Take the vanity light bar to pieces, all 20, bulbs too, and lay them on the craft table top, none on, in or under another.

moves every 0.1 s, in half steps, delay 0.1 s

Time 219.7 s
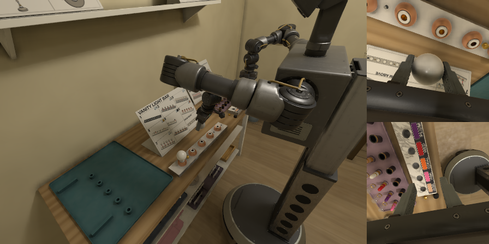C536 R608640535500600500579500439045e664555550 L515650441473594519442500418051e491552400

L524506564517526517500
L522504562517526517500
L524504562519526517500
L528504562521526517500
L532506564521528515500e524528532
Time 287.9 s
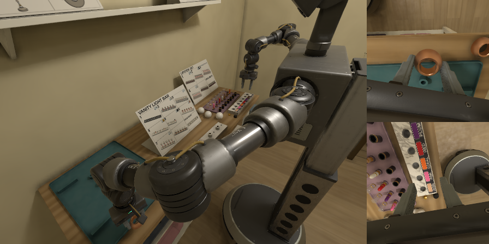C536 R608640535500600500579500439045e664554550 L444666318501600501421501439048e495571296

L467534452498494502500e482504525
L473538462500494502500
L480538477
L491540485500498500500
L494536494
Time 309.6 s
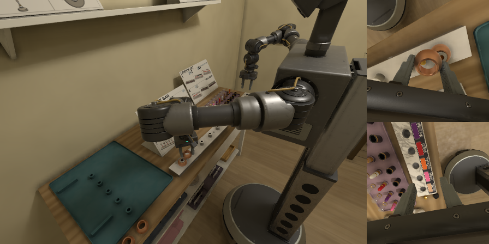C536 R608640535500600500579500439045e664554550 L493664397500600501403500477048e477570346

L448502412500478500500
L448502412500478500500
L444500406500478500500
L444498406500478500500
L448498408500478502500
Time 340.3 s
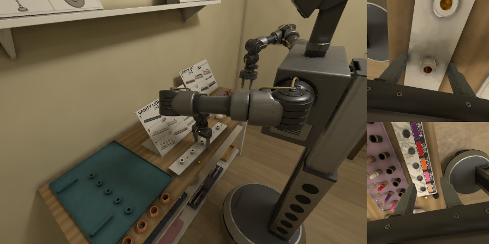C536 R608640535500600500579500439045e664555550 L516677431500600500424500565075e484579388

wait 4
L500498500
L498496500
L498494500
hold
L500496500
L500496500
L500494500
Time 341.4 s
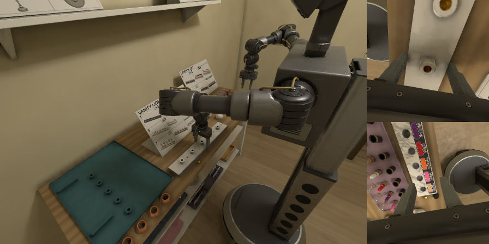C536 R608640535500600500579500439045e664555550 L516677431500600500424500565075e484578388

hold
hold
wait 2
L500496500
L502494500
L502490500
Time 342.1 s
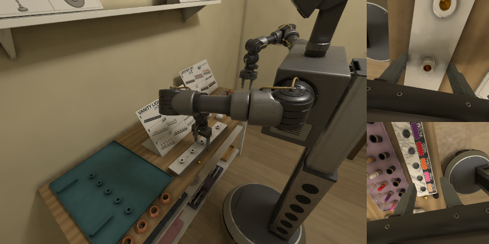C536 R608640535500600500579500439045e664555550 L516676431500600500424500565075e484578388

L500488500
L500486500
L500486500
L500486500
L500488500
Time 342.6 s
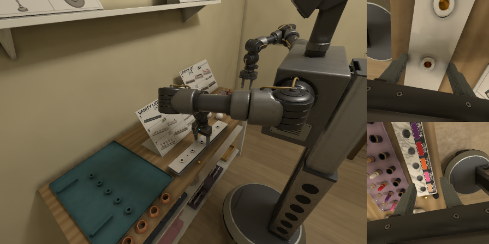C536 R608640535500600500579500439045e664555550 L516673431500600500424500565075e484576388

L500488498
L500488498
L498486498
L498484500
L500482500
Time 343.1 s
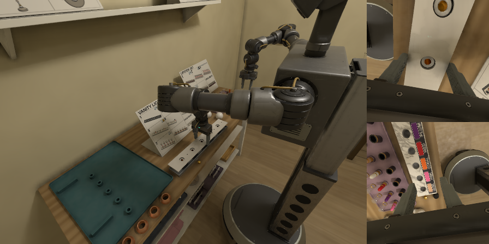C536 R608640535500600500579500439045e664555550 L516670431500600500424500565075e484574388

L502486500
L502490498
hold
hold
hold
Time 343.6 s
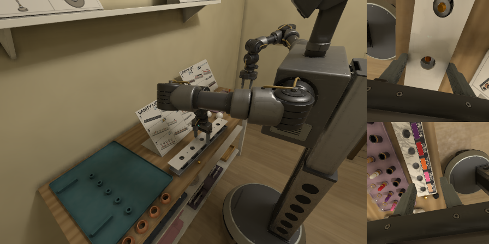C536 R608640535500600500579500439045e664555550 L516667431500600500424500565075e484571388

L498498502
L496498506
L487496511
L481496515
L475496520500498500500
L470498522
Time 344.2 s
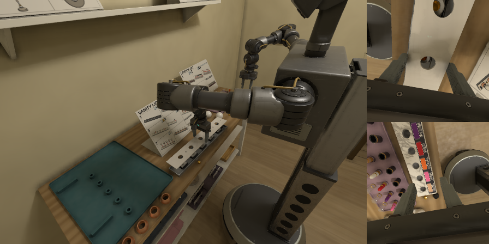C536 R608640535500600500579500439045e664555550 L514667433500600500424500565075e484571388

L466498524
L466498522502498500500
L466498524
L468500526500498500500
L470502526500498502500
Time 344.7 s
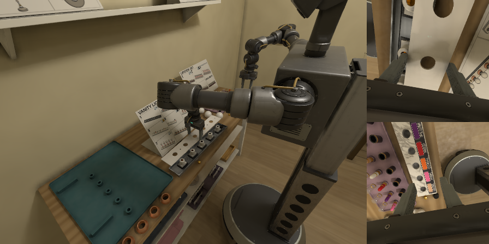C536 R608640535500600500579500439045e664555550 L506667439500600500423500564075e484571389

L472504524500498502500
L477508518
L481512511
L488514505
L494516504
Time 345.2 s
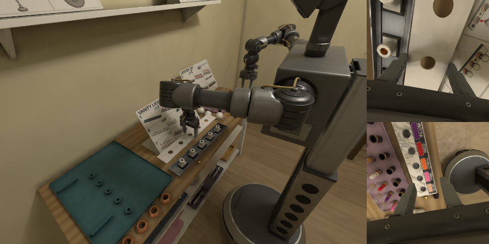C536 R608640535500600500579500439045e664555550 L499669444500600500422500563075e486572392

L498520502
L498522500
L498518500
L498514500
L500510500
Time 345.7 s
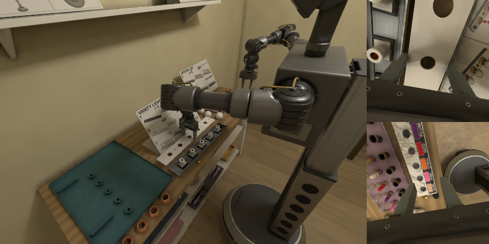C536 R608640535500600500579500439045e664555550 L498674445500600500422500563075e486575393

L500506500
L500502500
hold
hold
L500502500
L502504500
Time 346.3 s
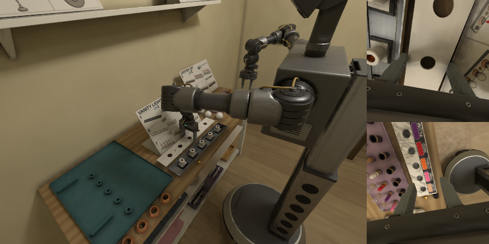C536 R608640535500600500579500439045e664555550 L498675445500600500422500563075e486576393

L502510500
L500516498
L500520498
L500520500
L500516500
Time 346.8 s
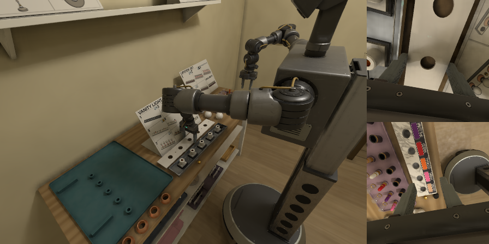C536 R608640535500600500579500439045e664555550 L498679445500600500422500563075e487579393

L498512500
L500508500
L500506500
hold
L500502500
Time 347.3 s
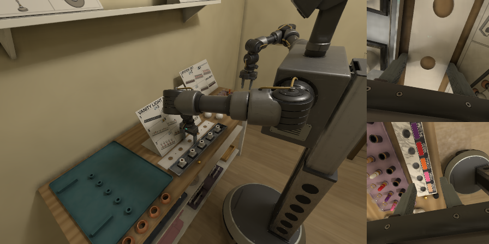C536 R608640535500600500579500439045e664555550 L498682445500600500422500563075e487581394

hold
L500502500
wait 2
L500502500500500500514
L500502500500500500505
hold
L500502500500500500495
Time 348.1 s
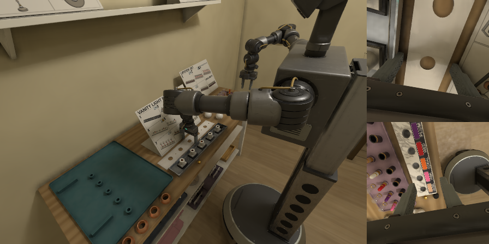C536 R608640535500600500579500439045e664555550 L498682445500600500422500563086e487581394

hold
hold
L500500500500500500496
L500500500
hold
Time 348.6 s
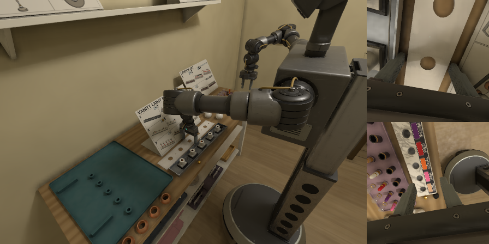C536 R608640535500600500579500439045e664555550 L498683445500600500422500563083e487581394

L500500500
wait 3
L500496500
L500490500
L500484498
L500478498
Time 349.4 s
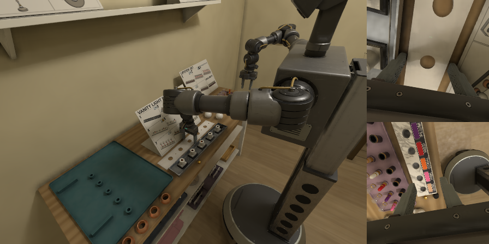C536 R608640535500600500579500439045e664555550 L498681445500600500422500563080e487581394

L502468498
L502460500
L502456502
L502456500
L500462498
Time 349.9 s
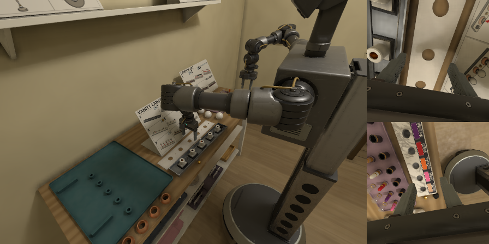C536 R608640535500600500579500439045e664555550 L498672445500600500422500563080e486575393

L500474498
L500486500
L500494500e500488502
Re500498500
hold
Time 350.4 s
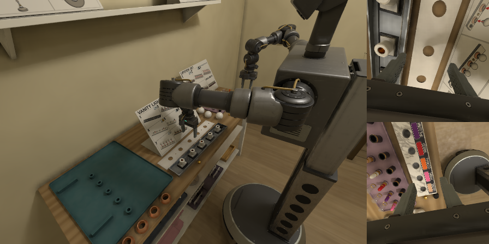C536 R608641535500600500579500439045e664555550 L498668445500600500422500563080e486571392

hold
hold
hold
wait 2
L498498500
hold
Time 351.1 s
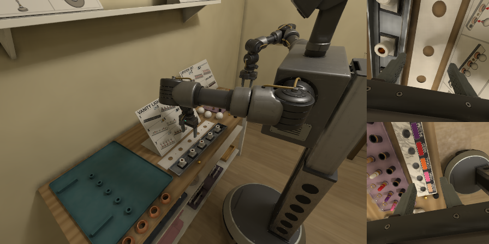C536 R608640535500600500579500439045e664554550 L498667445500600500422500563080e486570393

hold
hold
L506500496500500500503
L513500491500500500495
L521498481
L530498474500502500495
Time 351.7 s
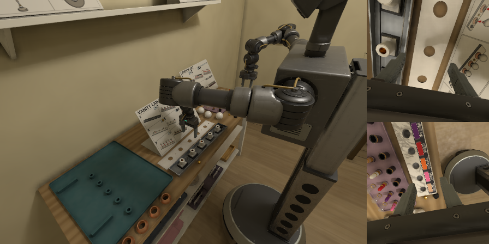C536 R608640535500600500579500439045e664554550 L499667444500600500422500563083e486569392

L536496468500502500495
L538496469
L540496471500502500495
L540500473500502500495
L538502475
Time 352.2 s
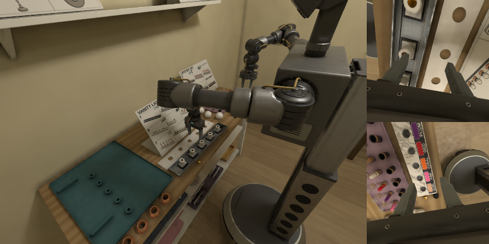C536 R608640535500600500579500439045e664554550 L508666437500600500423500564070e484569389

L534502476
L527500482500502498495
L517502487
L509502493500500500495
hold
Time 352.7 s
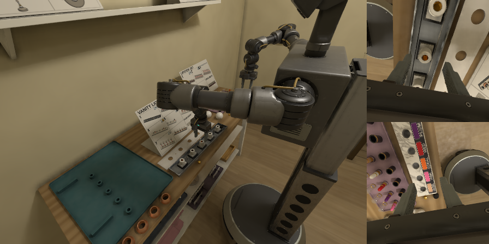C536 R608640535500600500579500439045e664554550 L515667432500600500424500565060e484570388

L502500500500500500495
hold
L500500500500500500496
hold
hold
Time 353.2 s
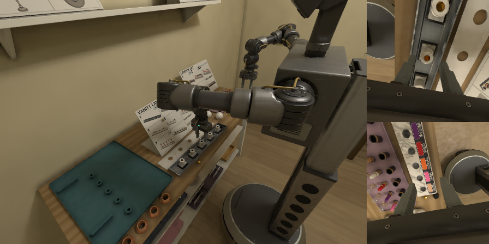C536 R608640535500600500579500439045e664554550 L516667431500600500424500565046e484571388

L500504500
L500510500500500500497
L502520500500500500507
L502528500
L502532498
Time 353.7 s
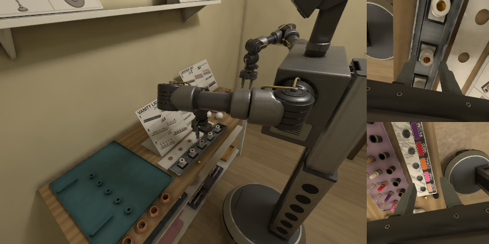C536 R608640535500600500579500439045e664554550 L516670432500600500424500565043e484572388

L500532496
L500526496
L500516498500502500503
hold
L500502500500500500495
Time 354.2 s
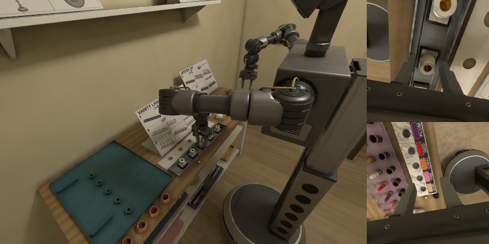C536 R608640535500600500579500439045e664554550 L516676431500600500424500565046e484578388

hold
hold
L500500498500500500505
hold
hold
hold
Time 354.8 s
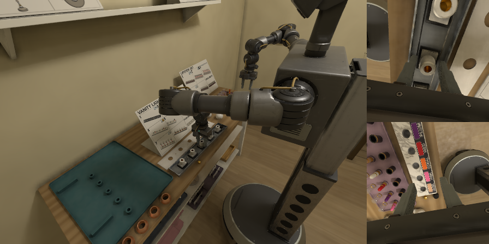C536 R608640535500600500579500439045e664554550 L516676431500600500424500565041e484578388

hold
L500500500500500500495
hold
L500500500500500500495
L500500500500500500495
hold
L500500500500500500495
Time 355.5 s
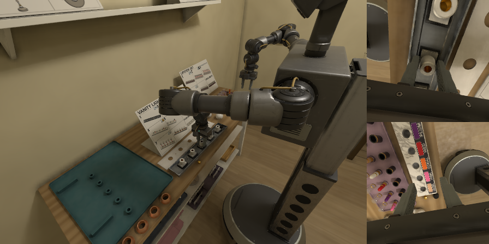C536 R608640535500600500579500439045e664554550 L516676431500600500424500565031e484578388

L500498500500500500495
L500498500500500500495
hold
hold
L500500500500500500495
hold
L500500500500500500504
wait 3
L502498498
hold
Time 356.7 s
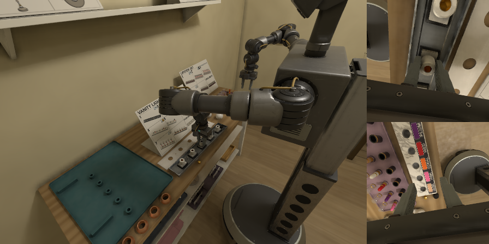C536 R608640535500600500579500439045e664554550 L516676431500600500424500565026e484578388

L500496500
L500494500
L500494500
L500496500
L500496500
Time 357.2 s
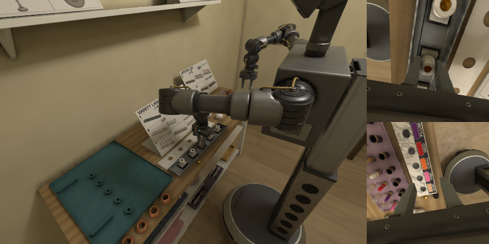C536 R608640535500600500579500439045e664554550 L516675431500600500424500565026e484577388

hold
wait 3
L500498498
L498496500
L498490500
L500484500
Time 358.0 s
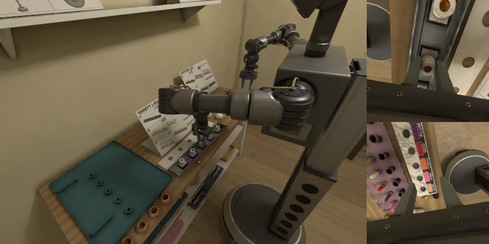C536 R608640535500600500579500439045e664554550 L516674431500600500424500565026e484577388

L502476500
L502468500
L500462498
L498458496
L493460485
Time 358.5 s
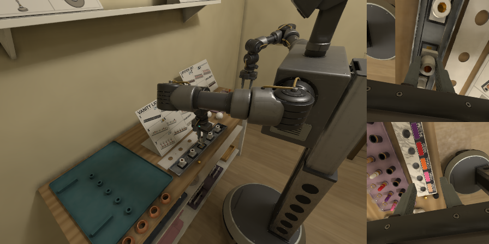C536 R608640535500600500579500439045e664554550 L516667431500600500424500565026e484572388

L484466469
L472482446500498500500
L461496429
L457502421
L459500419500498500500
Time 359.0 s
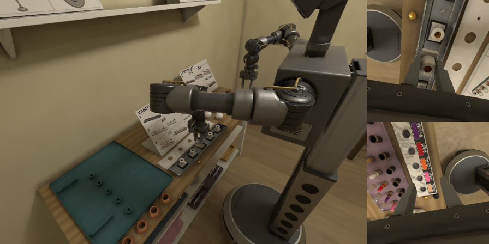C536 R608640535500600500579500439045e664555550 L510661419500600500423500564026e480567376

L459500421
L455502421498498500500e492494405
Re500500500 L455502419
L455500419500498500500
L455496421500498500500
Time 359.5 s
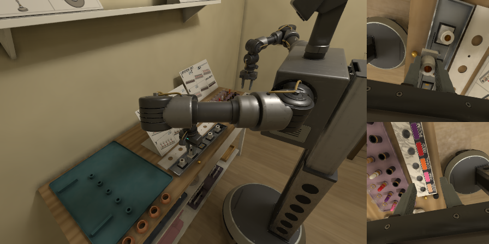C536 R608640535499600500579500439045e664556550 L499661399500600500423500563026e477566352

L458504417
L459502423500498500500
L461506427
L464508437
L464512443498498500500
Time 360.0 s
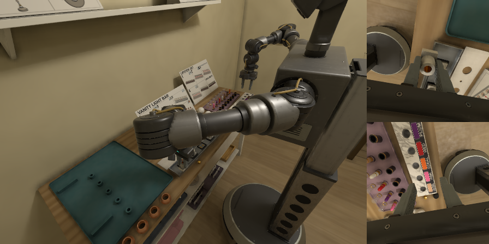C536 R608640535500600500579500439045e664555550 L488663379500600500422500562026e480566327

L465514448
L467514448
L471514450
L475516456500498502500e516502465
Re500500500 L482522471
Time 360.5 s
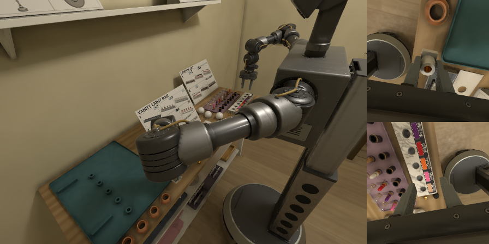C536 R608640535500600500579500439045e664555550 L480666366500600500421501561026e485568314

L489524485
L496520496
L500518498
hold
hold
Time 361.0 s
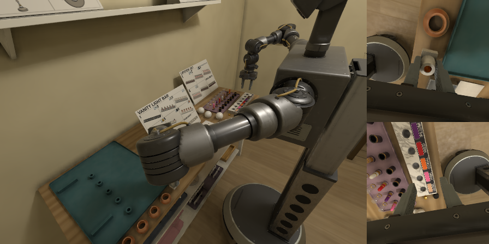C536 R608640535500600500579500439045e664555550 L478671363500600499421500561026e485569312

L500500500
L500500500
hold
hold
L500504500
L500508500
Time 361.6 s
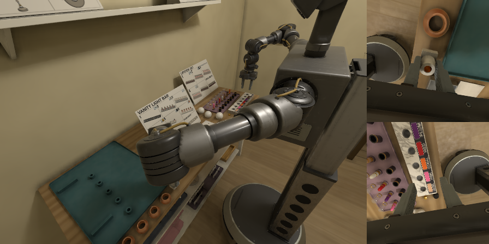C536 R608640535500600500579500439045e664555550 L478671363500600500421500561026e485569312

L502518500
L502524498
L500526498
L498520498502500500500
L500516500
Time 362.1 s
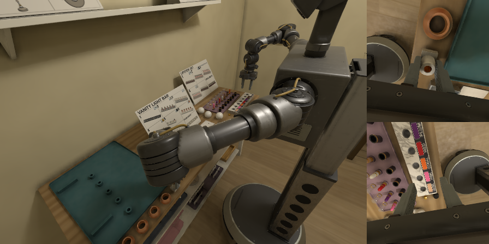C536 R608640535500600500579500439045e664555550 L478676363500600500420500561026e485572313

L500510500
L500506502
hold
hold
L498506500
hold
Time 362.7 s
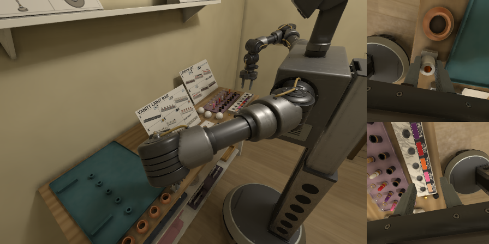C536 R608640535500600500579500439045e664555550 L478678363500600500421500561026e485573314

hold
L498506500500500500515
L498506500500500500512
hold
hold
hold
